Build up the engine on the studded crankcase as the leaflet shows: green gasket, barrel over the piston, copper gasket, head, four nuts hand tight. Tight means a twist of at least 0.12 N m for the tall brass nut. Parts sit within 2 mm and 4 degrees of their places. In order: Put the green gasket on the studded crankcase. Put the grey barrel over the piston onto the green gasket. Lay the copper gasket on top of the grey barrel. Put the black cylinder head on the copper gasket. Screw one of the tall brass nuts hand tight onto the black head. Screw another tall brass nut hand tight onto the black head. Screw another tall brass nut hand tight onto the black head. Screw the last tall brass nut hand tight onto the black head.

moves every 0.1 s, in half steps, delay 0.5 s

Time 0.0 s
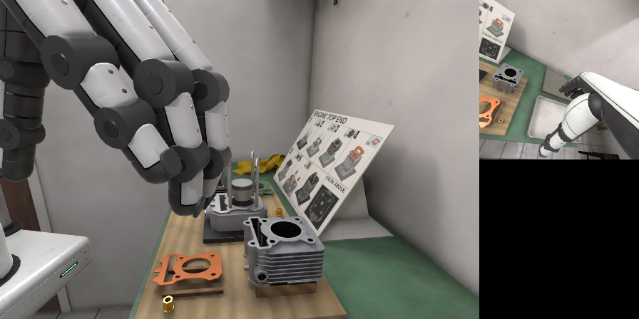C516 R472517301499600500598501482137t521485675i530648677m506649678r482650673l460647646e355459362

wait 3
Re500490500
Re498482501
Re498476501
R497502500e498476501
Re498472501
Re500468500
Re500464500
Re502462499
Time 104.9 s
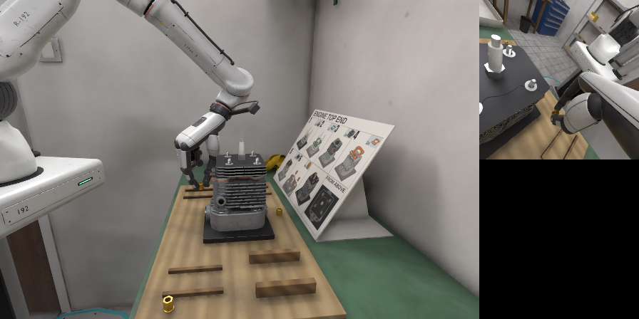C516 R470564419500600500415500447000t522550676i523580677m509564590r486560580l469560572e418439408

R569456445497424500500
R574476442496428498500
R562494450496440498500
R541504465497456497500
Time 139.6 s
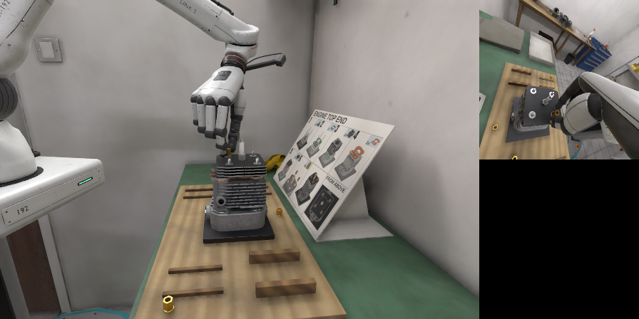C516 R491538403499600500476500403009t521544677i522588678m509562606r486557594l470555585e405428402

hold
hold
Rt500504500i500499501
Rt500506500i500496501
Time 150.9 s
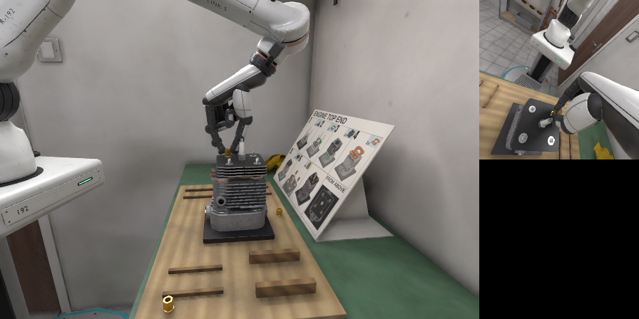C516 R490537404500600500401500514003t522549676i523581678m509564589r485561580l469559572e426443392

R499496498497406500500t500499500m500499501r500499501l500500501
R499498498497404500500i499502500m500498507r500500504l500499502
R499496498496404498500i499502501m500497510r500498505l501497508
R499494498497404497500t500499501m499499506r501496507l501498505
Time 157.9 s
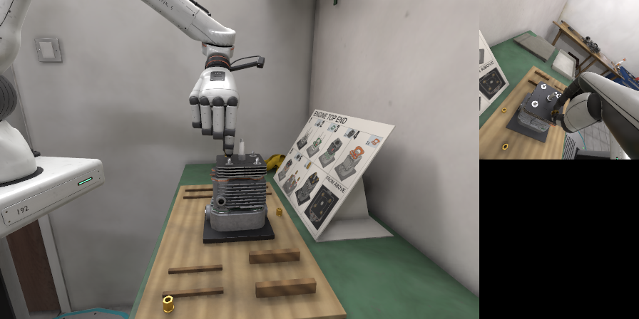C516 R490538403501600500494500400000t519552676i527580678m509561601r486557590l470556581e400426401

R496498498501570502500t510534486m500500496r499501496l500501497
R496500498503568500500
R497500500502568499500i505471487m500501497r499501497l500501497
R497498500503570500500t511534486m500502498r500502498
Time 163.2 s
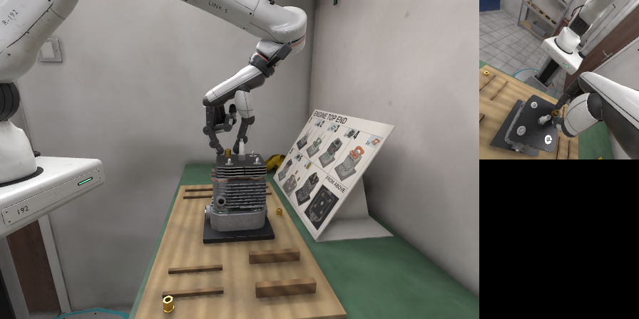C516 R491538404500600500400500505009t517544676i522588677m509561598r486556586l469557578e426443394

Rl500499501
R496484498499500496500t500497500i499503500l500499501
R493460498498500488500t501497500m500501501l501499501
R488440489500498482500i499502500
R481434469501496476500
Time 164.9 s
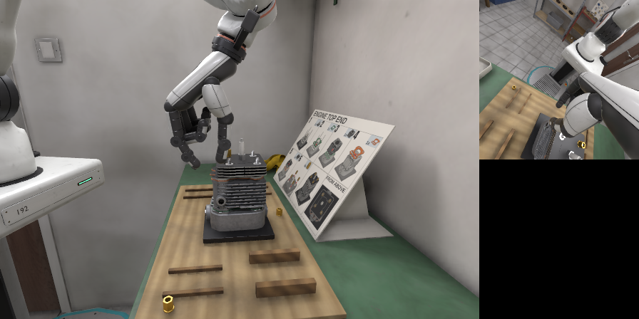C516 R481537372517598501402517499015t522541677i522592678m509562606r486557594l470555584e407428382

R474552420498496504500
R482570439496496514500
R493578464497498521500
R501568486497498521500
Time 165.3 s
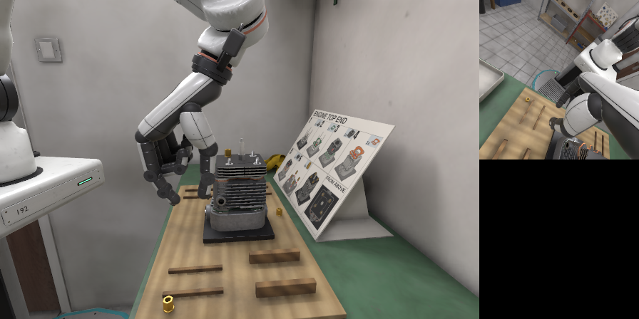C516 R475547352516599501401516496015t522541677i522592678m509562606r486557594l470555584e408429376

R502546499496498514500
R500522503
R498502501498500501500
hold
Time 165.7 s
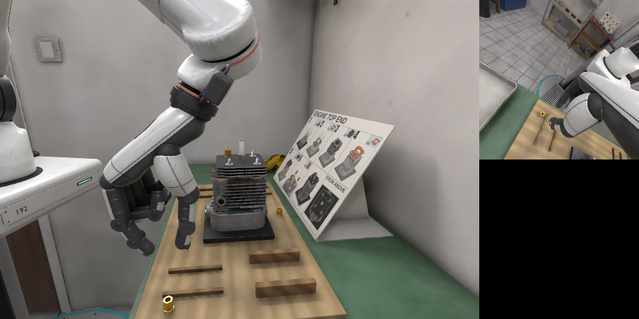C516 R469562333509600502401509493015t522541677i522592678m509562606r486557594l470555584e417437366

hold
hold
hold
R498498501
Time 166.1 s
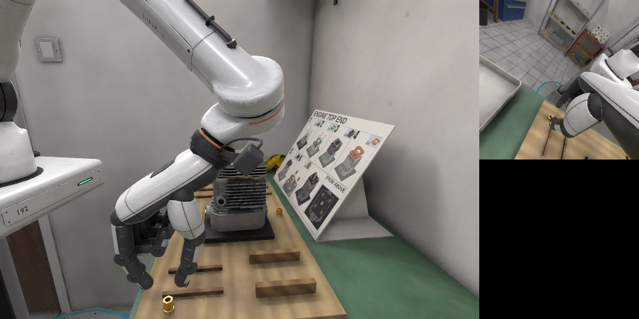C516 R469570332500600500400500493015t522541677i522592678m509562606r486557594l470555584e424443365

R500498503
hold
R498498501
R497498500
hold
R497502500
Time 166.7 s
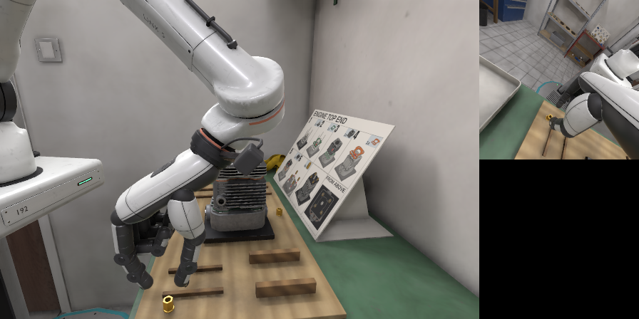C516 R469570333500600500400500493015t522541677i522592678m509562606r486557594l470555584e424443365

R498516501
R498532501
R500536500
R499530498499498498500
R499524498499498498500
R498520501
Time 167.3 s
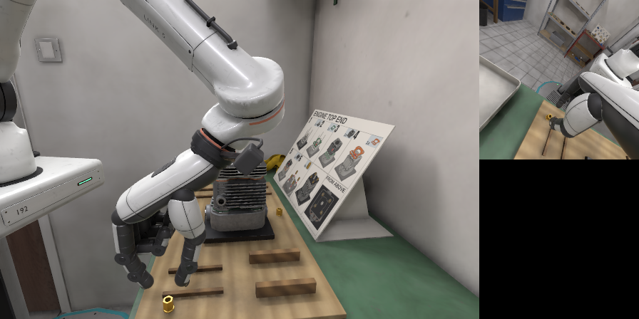C516 R469570333500600500400500493015t522541677i522592678m509562606r486557593l470555584e424443366

R498510501
hold
hold
Rt500505500i501494500
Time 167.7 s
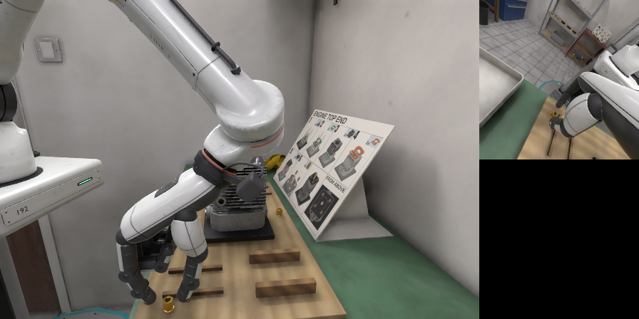C516 R469579333500600500400500492015t522541677i522592678m509562606r486557594l470555584e427447365

hold
Rt500505500i501494500
Rt500504500i500494500
Rt500504500i500494500
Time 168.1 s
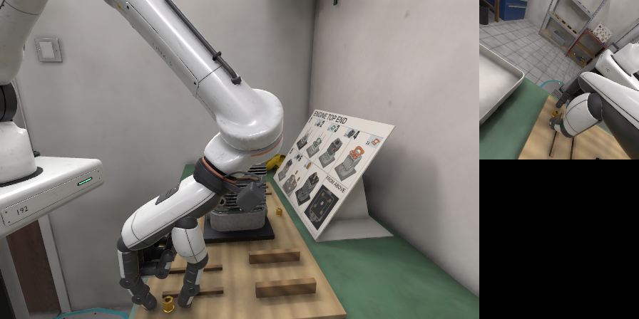C516 R469580333500600500400500492015t522541677i522592678m509562606r486557594l470555584e428448365

Rt499504500i500494500
Rt500504500i501494500
Rt500502499i501496499
Rt501507498i501491497m500500497r500500498l500500498
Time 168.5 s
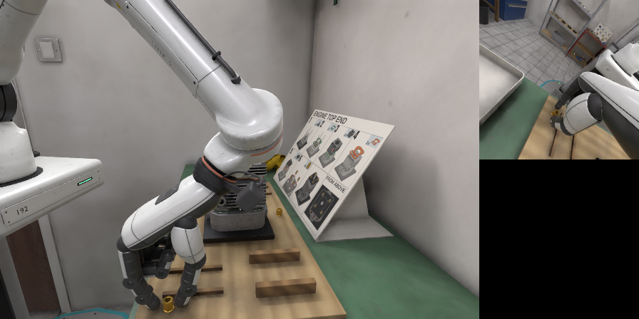C516 R469580333500600500400500492006t522546677i523586679m509562606r486557594l470555584e428447365

Rt501513496i502487495m500499495r500500496l501500496
Rt502516495i502486494r500500496l501501496
Rt502517495i503485495m500500495r500500496l501501496
R497488500t502516495m500500495r500500496l501501496
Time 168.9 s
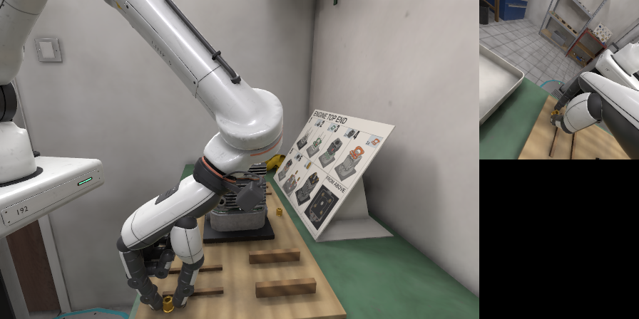C516 R469580333500600500400500492002t521549677i523581679m509562606r486557594l470555584e428447365

R497468500r500500496
R499452498m500500496r500501496l500501497
R500450500m500500496r499501496l500501497
R498464501
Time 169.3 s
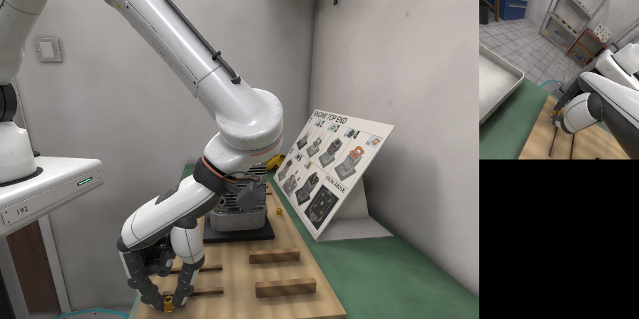C516 R469580333500600500400500492000t521550676i523579678m509561601r486557590l470556581e428447365

R497482500m500500496r499501496l500501497
hold
Rm500501497r500502498l500501498
hold
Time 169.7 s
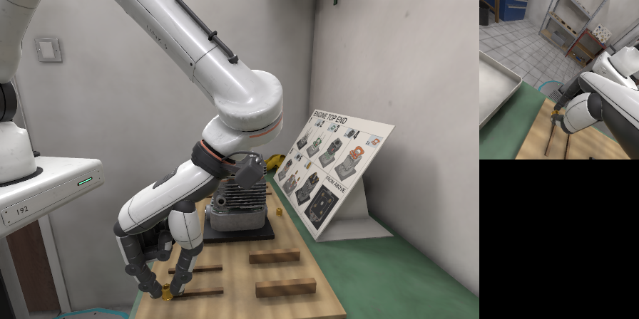C516 R469572333500600500400500492000t522550676i524580679m509562595r486558584l470557576e424443366

Rm500502498r500502499
R501496504500498500500
R511484519500488500500
R527468538500474500500
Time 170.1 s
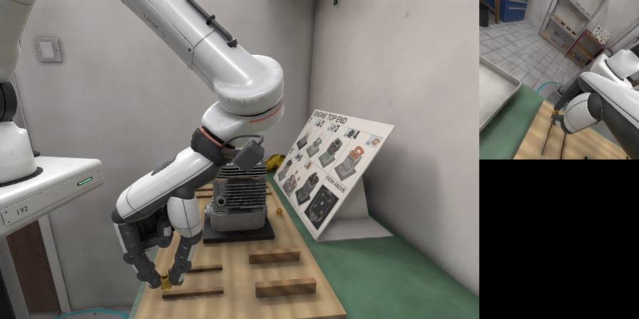C516 R469569333500600500400500492000t522550676i524580679m509562590r486559580l469559573e423442366

R538454557500462500500
R546446566500454500500
R549440574498448501500
R550438575499448498500
R550440575499448498500t503515496r499501499
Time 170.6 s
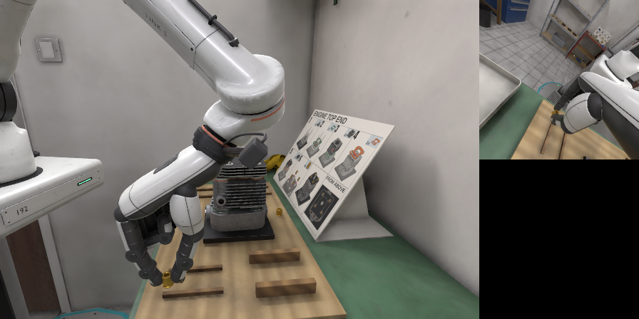C516 R471567336500600500401500485000t522550676i524580679m509564589r486560580l469559572e423441369

R552440574500448500500
R552438577500448500500
R552438577500448500500
R550440575500448500500
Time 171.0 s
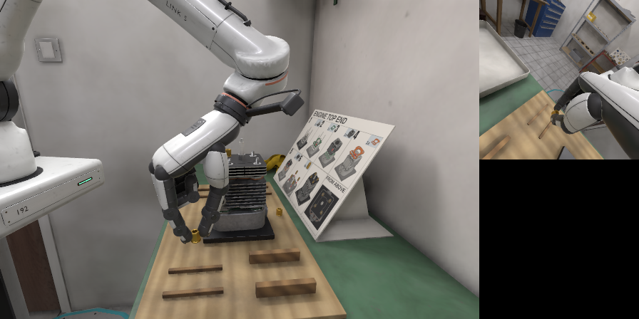C516 R480557348499600500410499456000t522550676i524580679m509564589r486560580l469559572e421438378

R552440574502446499500
R549442571500448497500
R547448568500448497500
R530488545502454499500
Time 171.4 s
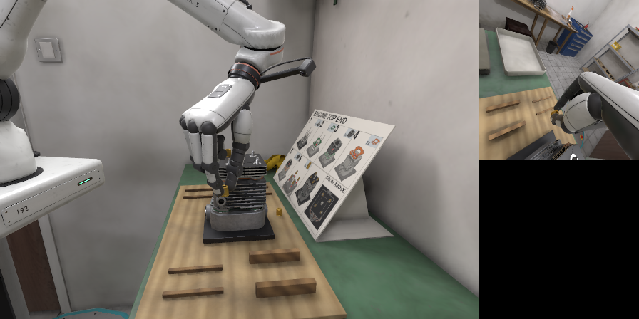C516 R491544365499600499434499425000t522550677i524580679m509564589r485561579l469559572e417434388

R513526518502464499500
R501530504502480499500
R497510500502494496500
hold
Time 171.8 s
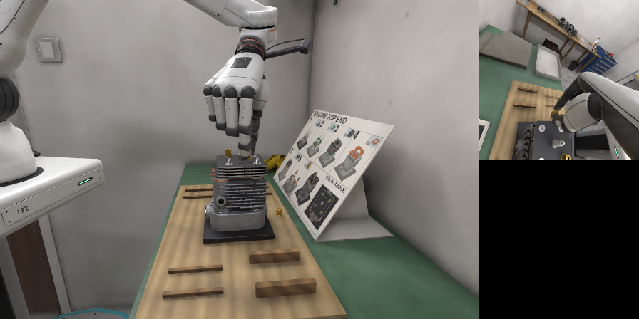C516 R503531381499600499469499405000t522550677i524580679m509564589r485561579l469559572e413432395

hold
hold
hold
R496498495
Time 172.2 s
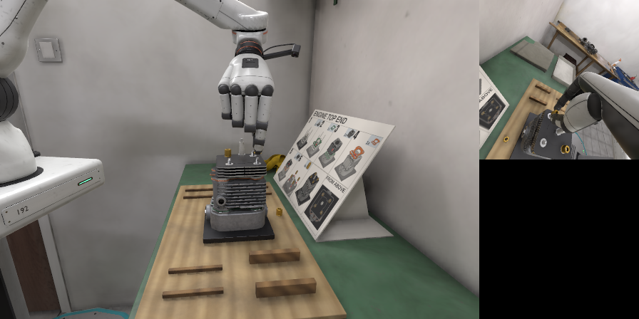C516 R508532388499600499496499400000t522550677i524580679m509564589r485561579l469559572e411431398

R495498494
hold
hold
hold
R497506500
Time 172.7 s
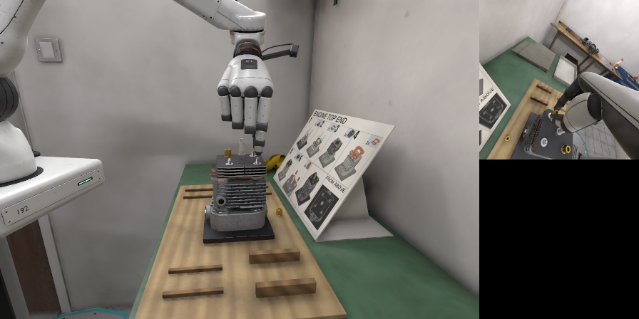C516 R508533388500600499496499400000t522550677i524580679m509564589r485561579l469559572e410431397

R497512500
R497514500
R497510497t504515495
R497510497
R496508498
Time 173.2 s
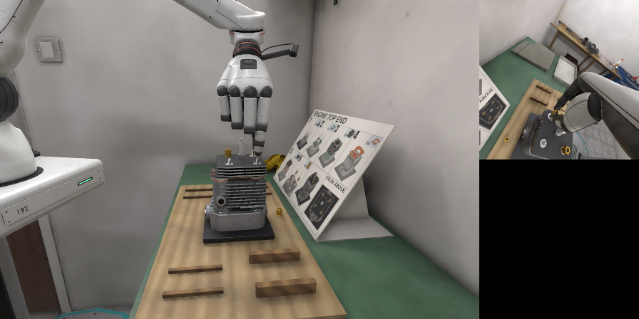C516 R507533388500600499496499400000t522550677i524580679m509564589r485561579l469559572e410431397

R497504500
hold
hold
R499500498501512502500
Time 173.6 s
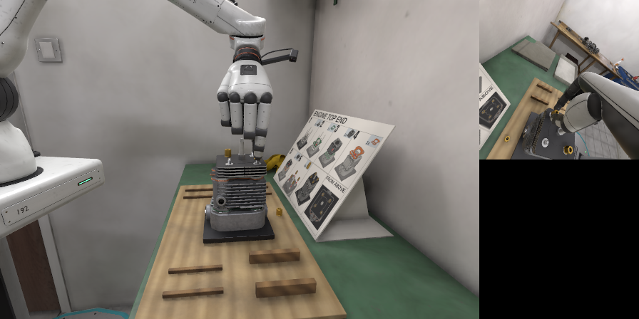C516 R507536388500600499496499400000t523550677i524580679m509564589r485561579l469559572e411431398

R499500498501528502500
R499500498500558500500
R497500500500586500500
R499502498500600500500
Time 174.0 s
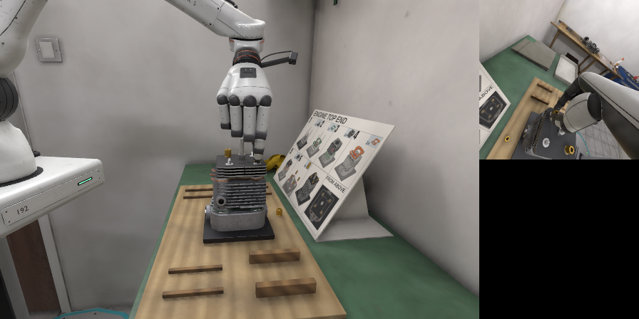C516 R507537388500600499496499400001t524550676i524579679m509564589r485561579l469559572e411431398

R499502498503602500500
R497500497503602500500
R497500497503600500500
R499502498503600500500
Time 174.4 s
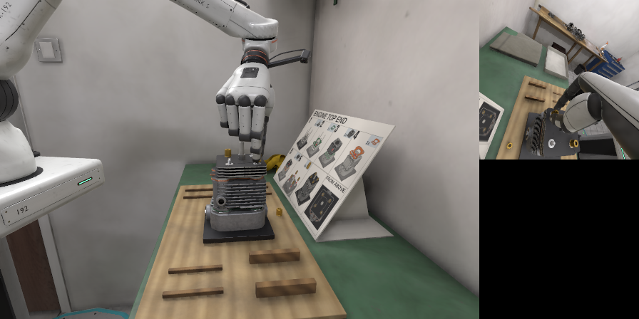C516 R507537388500600499465499406001t524550677i524579679m509564589r485561579l469559572e417436398

R497500497503600500500
R497500497503592500500
R499500496504580499500
R499500496504548499500
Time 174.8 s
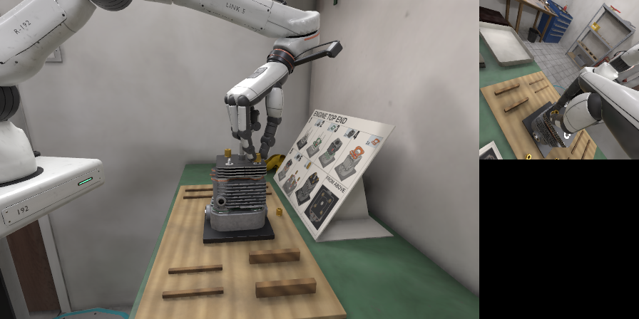C516 R507537389500600499406500465001t523550676i524579678m509564589r485561579l469559572e435453394

R497500497504518499500
hold
hold
R497500497500498500500t502512497i501489496
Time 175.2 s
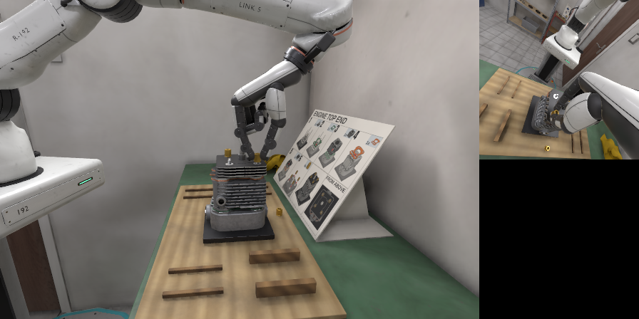C516 R507537389499600498403500526001t523550676i524579678m509564589r485561579l469559572e439458387

R497500497500494500500t500504499i500496499
R497500497500484500500t500499500i500501500
R497500497500470500500t500499500
R497500497500446500500t500498500i500502500
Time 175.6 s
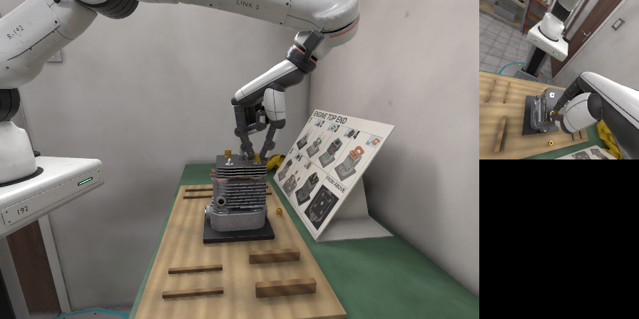C516 R507537389499600500408499540001t523549676i524579678m509564589r485561579l469559572e438457383

R497498497499424498500t500498500i500502500
R497498497499412498500t500494500i499506499m500499502r500499502l500499502
R497498497497406500500t500496500i499507499m500501505r501496504
R499496498497408500500t499499500m500499506r500497508l501497507
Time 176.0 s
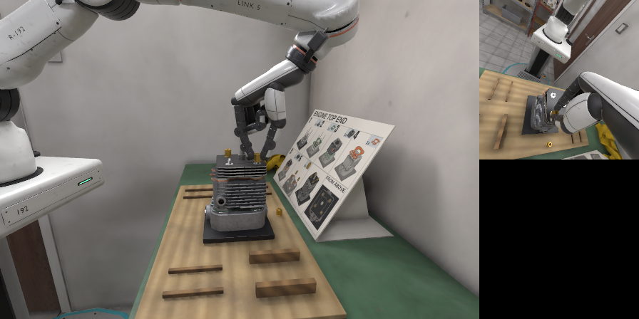C516 R507537389499600500404499528004t523548677i523581679m509564589r485561579l469559572e439458385

R497496500497404500500i499502500m500498511r500499506l501499505
R497494500497404500500m500499507r500500504l502497505
R497494500497404500500m500501505r500500503l501498504
R499494498496406498500m500500503r500500503l501498504
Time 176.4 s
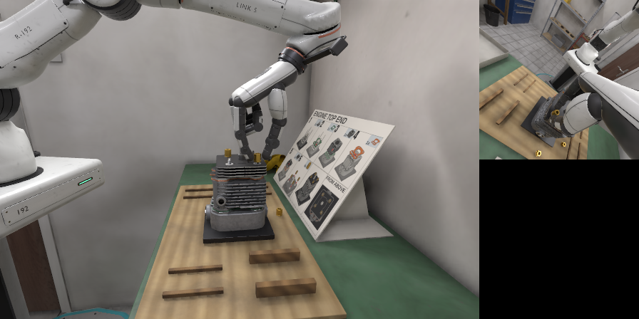C516 R507537388500600501403501476009t523544677i523585678m509564590r485560581l469558573e437456391

R497494500499406498500m500500503r500500503
R497494500499404498500r500500503l500501502
R497494500499410498500m499500503r500500503
R496496501500448497500l500501502
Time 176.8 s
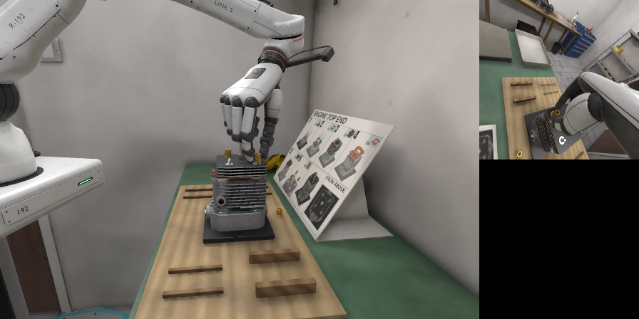C516 R508537388499600501442500418010t522544677i522589678m509562600r486557588l470555580e427445397

R496496501500482497500
Rr500500501
hold
Rt500503500i500497500
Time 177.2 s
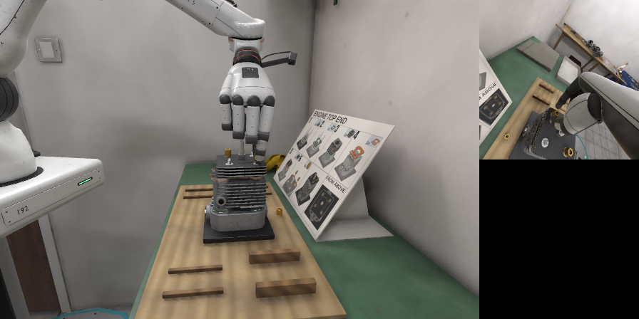C516 R508537388498600500510500400010t522544677i522589678m509563603r486557592l470555583e411431397

Rt499505500i500495500
Rt499505500
R499498498500508500500t500501500i500499500
R499498498500520500500t501508498i501492498m500500498r500500498l501500498
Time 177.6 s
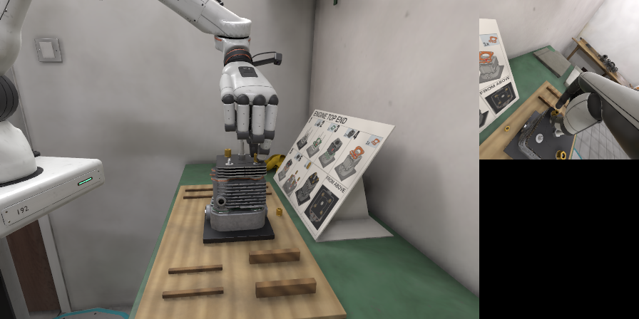C516 R508536388499600500525500403010t522544677i522589678m508562605r486557594l469555585e404427396

R499500498500550500500t502517495i503484495m500499495r500500496l501501496
R497498497500582500500t502523492i503479492r500500496
R499500498500596500500t502520493i502483494m500500495r500500496l501501496
R499500498500598500500t503518494i502485495m501500496r500500496l501501496
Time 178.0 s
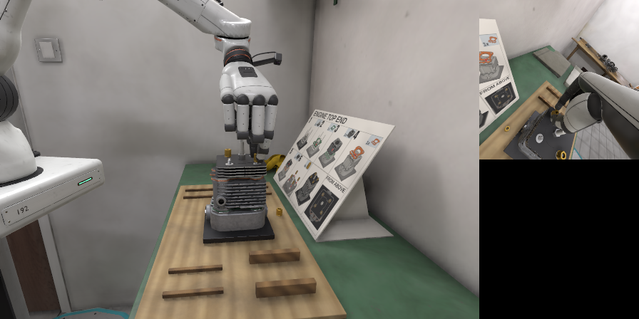C516 R508536388499600499522500403004t521549677i522584678m508562605r486557594l469555585e405427396

R497498497501598502500t503516495i502487495m501500496r500500496
R497500497501598502500t503514496i502488496m500500496r500501496l500501497
R497500497503600500500t503512496i502490496m500500496r500501496l500501497
R497500497503598500500t503511497i502492497m500500496r500501496l500501497
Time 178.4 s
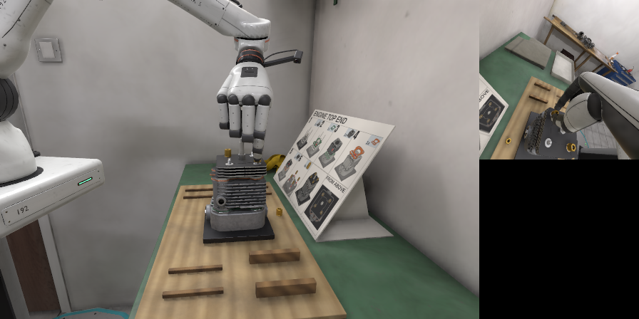C516 R508536388500600499479500402000t520551676i523580677m509562601r486557590l470556581e414433398

R497500497503598500500t502510497m500500496r500501496l500501497
R497500497503596500500t503511497i501492498m500500496l500501497
R497498497504590499500t503513496i501490497m500501497r499502498
R497498497504578499500t503514496i501489497m500501497
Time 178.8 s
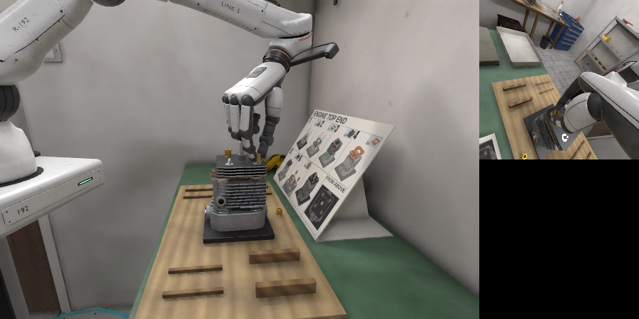C516 R508537388500600498418499443000t520551676i523581677m509562596r486558585l470557577e430448397

R497498497504548499500t503513496m500501498r499502499
Rt503512497i501491497
Rt503510497i501492497
Rt503509498i501494498r500501499
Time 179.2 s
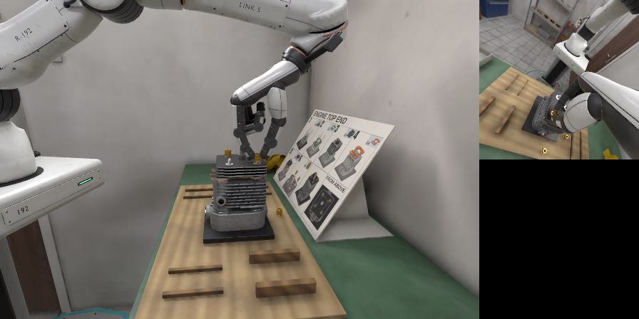C516 R508537389500600498401500511000t521551676i523581677m509562591r486559581l469559573e438458389

R497498497500498500500t502506499i500496499
R497498497500486500500t501502500i500498500
R496500498500470500500t500499500i500500499r500499500
R496500498500448500500i500501500
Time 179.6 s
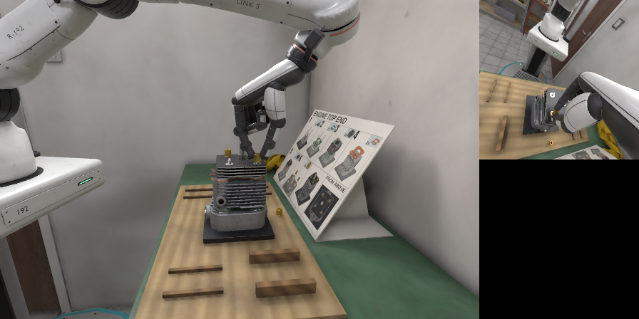C516 R508537389500600500408500540000t521551676i523581678m509564589r486561580l469559572e438457383

R497500497500426500500t500498500i500502500
R499500498497412500500t500498499i500502500
R497498500497404500500t500496499i500503499
R496498501497404500500
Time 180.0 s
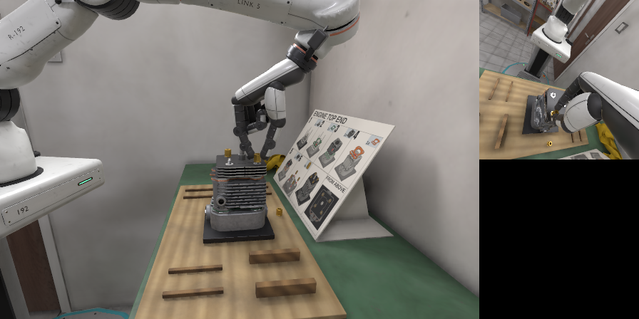C516 R508536388500600500404500529002t521550677i523582678m509564589r486561580l469559572e438458384

R497496500497404500500t500498500i499502500m500499503r500500502l500499502
R497496500497400500500i499501501r500499502
R499496498496400498500i499501501m500499510r500498508l501497507
R497496500497402497500m500499507r500498506l501498505
